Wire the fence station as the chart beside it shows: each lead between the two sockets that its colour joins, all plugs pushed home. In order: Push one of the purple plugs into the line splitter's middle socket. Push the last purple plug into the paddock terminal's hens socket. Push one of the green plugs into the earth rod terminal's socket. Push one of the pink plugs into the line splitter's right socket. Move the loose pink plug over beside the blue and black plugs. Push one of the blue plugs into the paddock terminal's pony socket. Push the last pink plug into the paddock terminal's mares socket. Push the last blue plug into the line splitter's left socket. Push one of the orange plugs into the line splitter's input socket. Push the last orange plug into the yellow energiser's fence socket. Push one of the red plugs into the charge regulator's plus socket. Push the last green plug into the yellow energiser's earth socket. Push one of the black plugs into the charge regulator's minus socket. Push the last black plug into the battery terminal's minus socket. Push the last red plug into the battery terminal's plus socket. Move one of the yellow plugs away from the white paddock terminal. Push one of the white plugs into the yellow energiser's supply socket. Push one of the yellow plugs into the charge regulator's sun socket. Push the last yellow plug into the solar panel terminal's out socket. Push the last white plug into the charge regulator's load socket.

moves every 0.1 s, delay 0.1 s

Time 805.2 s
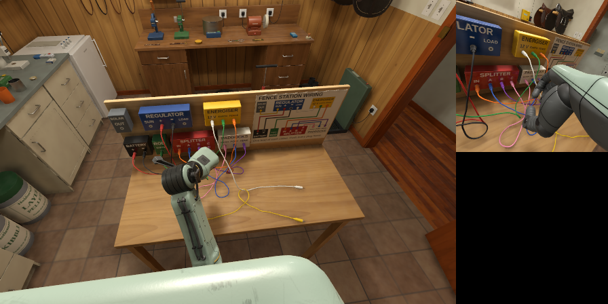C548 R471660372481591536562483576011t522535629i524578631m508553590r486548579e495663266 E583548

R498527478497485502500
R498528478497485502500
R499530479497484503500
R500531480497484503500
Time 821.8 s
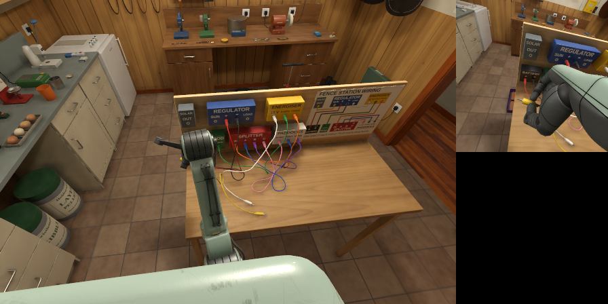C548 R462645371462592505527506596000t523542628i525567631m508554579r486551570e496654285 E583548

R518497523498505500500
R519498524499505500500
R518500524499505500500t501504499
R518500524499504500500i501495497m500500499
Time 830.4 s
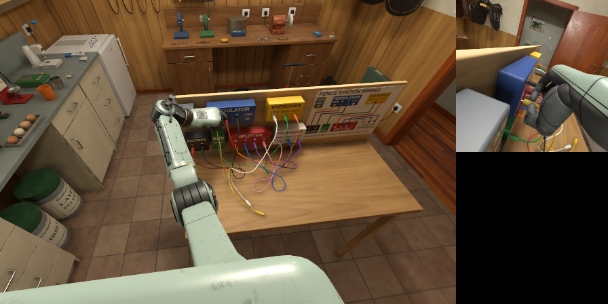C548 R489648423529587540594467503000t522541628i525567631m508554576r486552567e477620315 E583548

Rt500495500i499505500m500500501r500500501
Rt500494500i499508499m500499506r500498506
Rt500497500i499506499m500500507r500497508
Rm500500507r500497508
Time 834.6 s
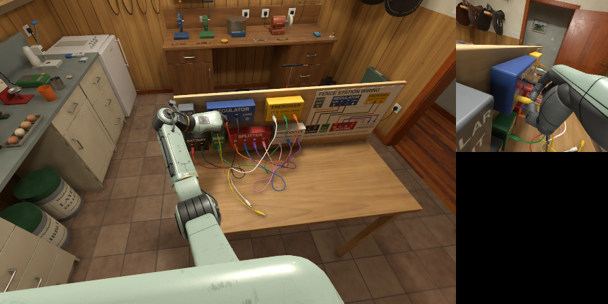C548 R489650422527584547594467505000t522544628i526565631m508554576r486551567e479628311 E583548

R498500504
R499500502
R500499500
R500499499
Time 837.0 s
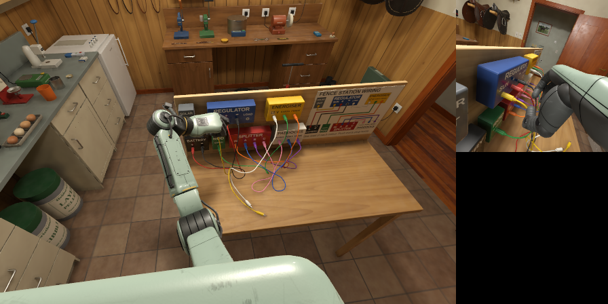C548 R489645408527587541593465514011t522535629i523578630m508553590r486548580e480635303 E583548

R504506472487492495500
R504507473487492495500
R505508473487492495500
R506509473487492495500
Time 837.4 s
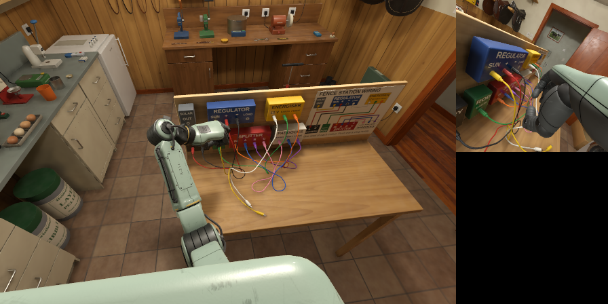C548 R490648395528592528587463533011t522535629i523578630m508553590r486548580e482643296 E583548

R508512473487492495500
R511516473487492496500
R514520474488492496500
R516523475488492495500
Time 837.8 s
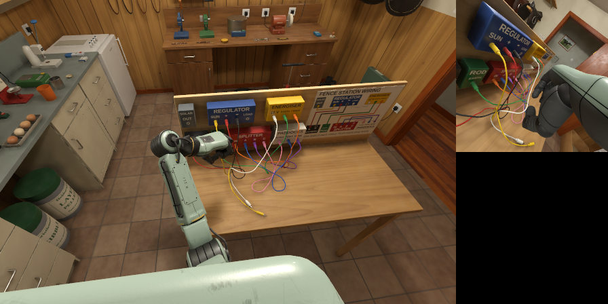C548 R494655382531594514579466551011t522535629i523578630m508553590r486548580e486650288 E583548

R518524477488493495500
R520525479489493496500
R521527481489493497500
R521528482489494497500
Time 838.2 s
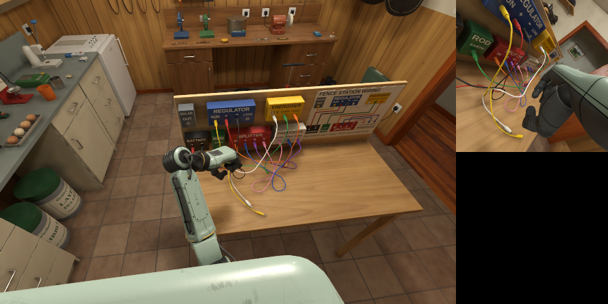C548 R503666370536593501570471565011t522535629i523578630m508553590r486548580e492657278 E583548

R521528483490494496500
R521528484491494496500
R521528485491494497500
R522528486491494497500
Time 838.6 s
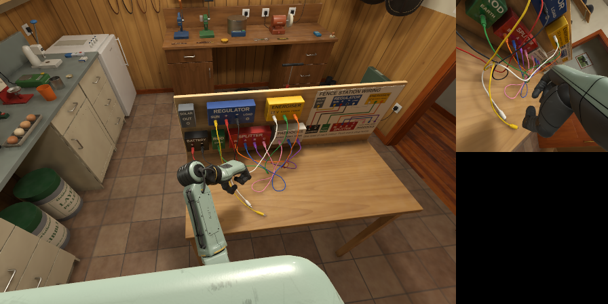C548 R512678362541591491562479575011t522535629i523578630m508553590r486548580e498662269 E583548

R523529487492494497500
R523530487492494497500
R523530488492494497500
R522529489492495497500
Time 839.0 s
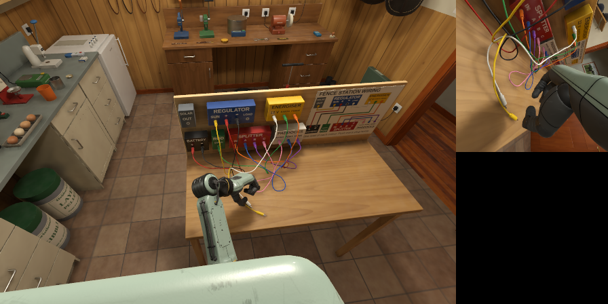C548 R523691355547587483554487583011t522535629i523578630m508553590r486548580e503665261 E583548

R521527489493495497500
R519525490494495497500
R515520492495496498500
R511515495496497499500
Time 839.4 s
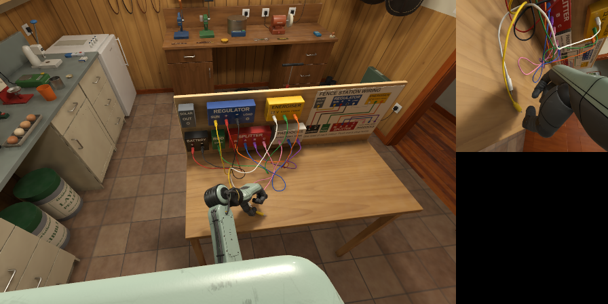C548 R532703350552583477548495588011t522535629i523578630m508553590r486548580e506667254 E583548

R508510497498498499500
R505506498499499499500
hold
hold
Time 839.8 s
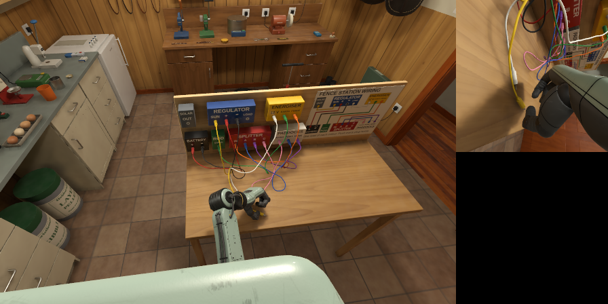C548 R535707349553581476545497589011t522535629i523578630m508553590r486548580e507667252 E583548

R500500500
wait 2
R500502500
R499505500
R499509500501500500500
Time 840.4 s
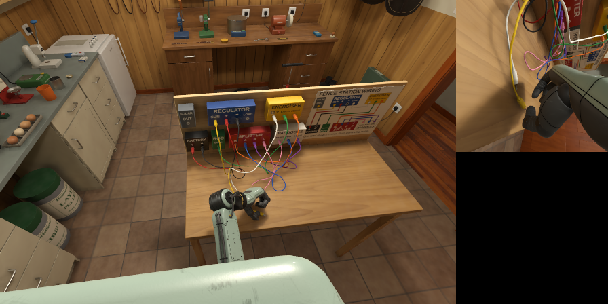C548 R535707349553581476545497589011t522535629i523578630m508553590r486548580e507667252 E583548

R500513501502499499500
R500515501
R500514501502500499500
R500511500
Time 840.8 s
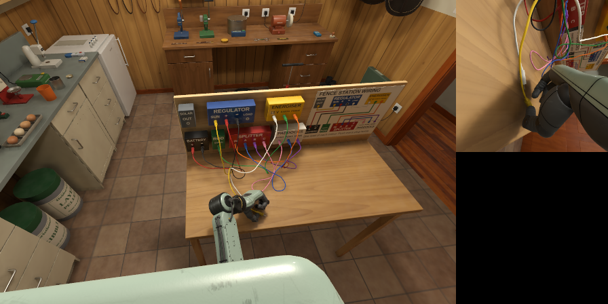C548 R535713349554581477545495589011t522535629i523578630m508553590r486548580e507667251 E583548

R500507500
hold
hold
Rt501503501i500497501
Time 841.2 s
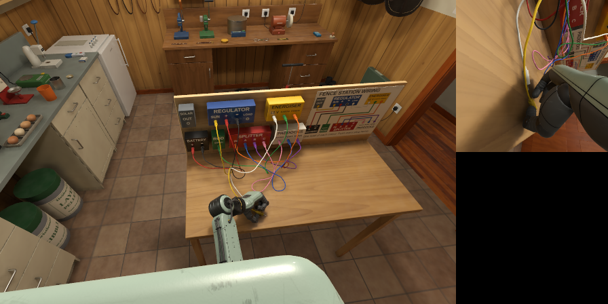C548 R535715350555581479545493589011t521535628i523578630m508553590r486548580e507668251 E583548

Rt501504501i500496501
Ri500495500
Ri501495500
Rt501502500i501495500
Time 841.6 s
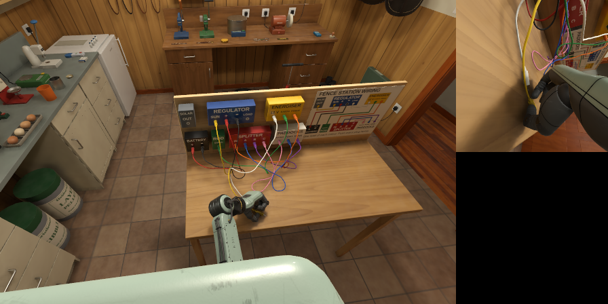C548 R535715350555581479545493589006t521539629i524575631m508553590r486548580e507668251 E583548

Ri501495500
Ri501495500
Rt501503500i501495500
Ri500495500
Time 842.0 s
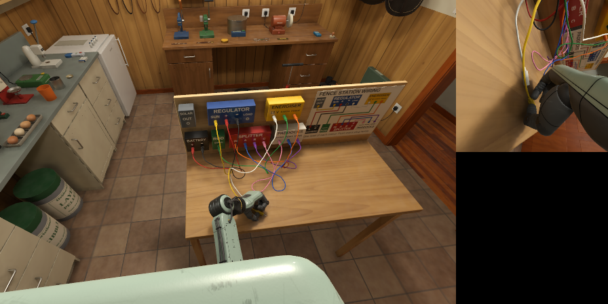C548 R535715350555581479545493589003t522540629i524572630m508553590r486548580e507668251 E583548

Rt500504500i500495500
Rt500499500i500499500
R500504498499499500500t501501499i501498499m500499499r500500499
R501503498499498500500t501503498i501496498m500499496r500500496
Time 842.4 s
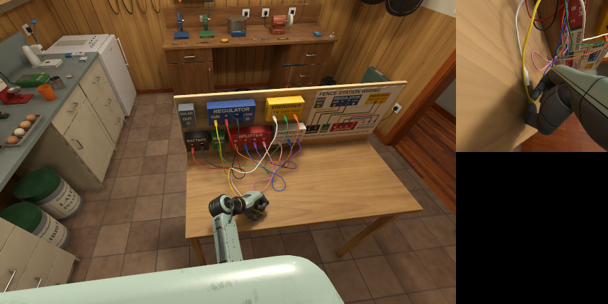C548 R535715350555581479545493589001t522542629i524570630m508553590r486548580e507668251 E583548

R501501497499497500500t501505497i501494497
R502499497499494500500m500500496r500500496
R504496496500491500500t501506498i501494498m500500496r500500497
R505495497500489500500t501505498i501495499m500500496r500500497
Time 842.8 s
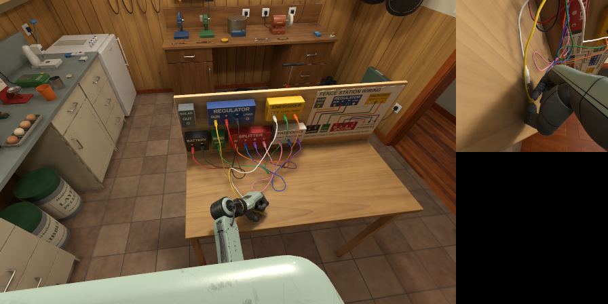C548 R536714349556581482538494592000t522542628i524569630m508552585r486548575e508668248 E583548

R506497498500486500500t501506497i501495498m500500496r500501497
R506498499500484500500m500500496r500501497
R505499499500484500500t501507497i501494497m500500496r500501497
R505500499500484500500m500500497r500501497
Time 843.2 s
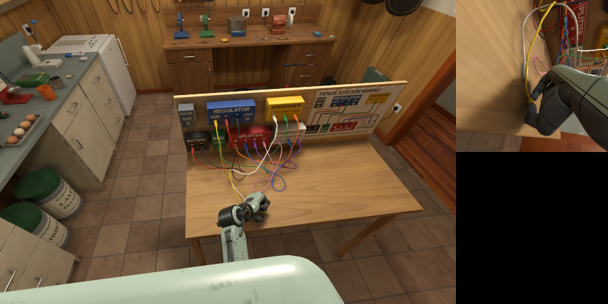C548 R539713349558581495517494598000t522542628i525569630m508552579r486549571e509669239 E583548

R505500499500484500500
R505499499501484501500m500501498r500501498
R505500499501484501500
R505500499500484500500
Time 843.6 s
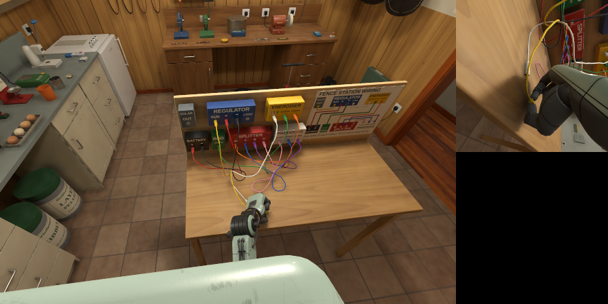C548 R541713349557581509493494600000t522542628i525569630m508553576r486551568e510669231 E583548

R505500499500485500500
R505500500500485500500
R505500500500484500500
R505500500501484501500
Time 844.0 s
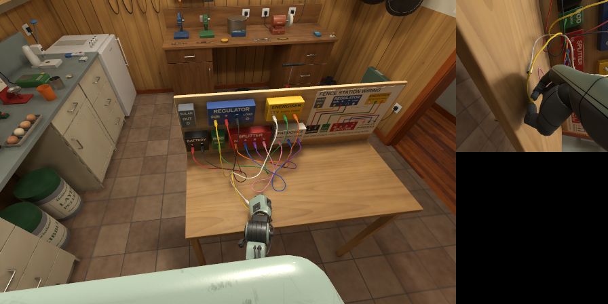C548 R543713350554581522469494595000t522542628i525569630m508553576r486551568e509669227 E583548

R505500500500484501500
R505500501500484500500
R505500502500484500500
R504501502500484500500
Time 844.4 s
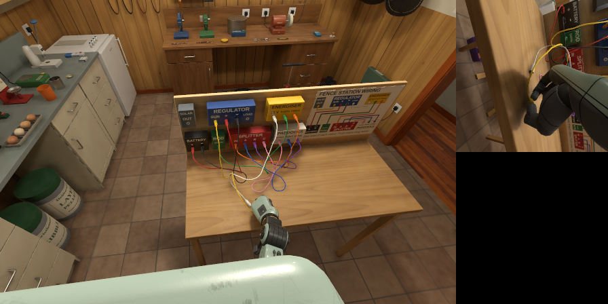C548 R545713351546582535447494585000t522542628i525569630m508553576r486551568e508669227 E583548

R504501502500484500500
R504500503500484500500
R504500504500484501500
R504501504499484501500
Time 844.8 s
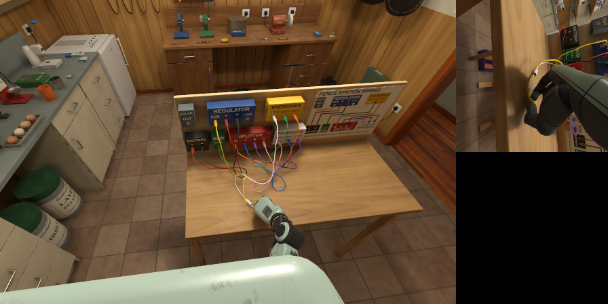C548 R547713352536581546428493569000t522542628i525569630m508553576r486551568e509669232 E583548

R504500505499484500500
R504501505500484500500
R503502505500484500500
R503501505499484500500
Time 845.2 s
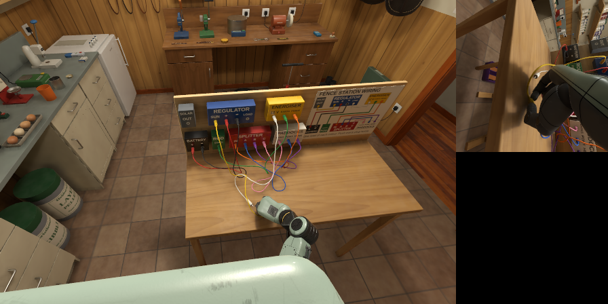C548 R548713355524581553413493549000t522542628i525569630m508553576r486551568e514669240 E583548

R503501505499485501500
R504501505499486501500
R503502505500487500500
R502504505500490500500
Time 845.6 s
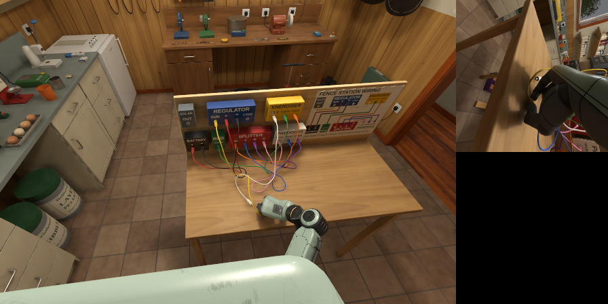C548 R549714358511581557404493528000t522542628i525569630m508553576r486551568e521667249 E583548

R501505503499492500500t501505498i500496498m500501500r500501499
R500504502499495500500t501504499r500501500
R500505502499497500500t501505498
Ri501495498
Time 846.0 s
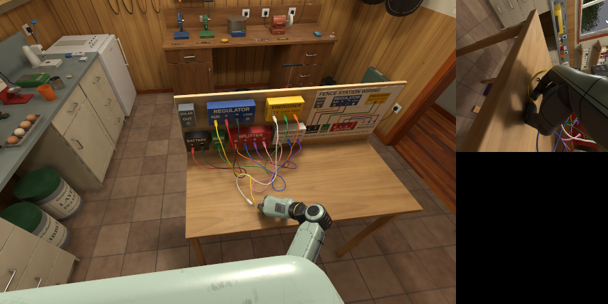C548 R549715359505581558402493517000t522542628i524569630m508554576r486552567e525666255 E583548

Rt501506498i501494498
Rt501507498
hold
Rt501505498i501495498
Rt500502499i500498499
